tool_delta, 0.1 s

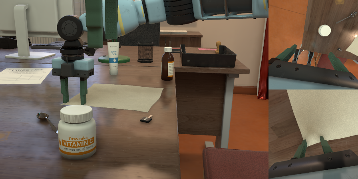R -174 269 869, 0 100 0, 97 0 -25, 45. L -47 46 491, 0 100 0, 11 0 99, 110. Camera 283, 0 26 96, 100 -1 0

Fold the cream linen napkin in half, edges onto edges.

R500501502500500500500 L500500500
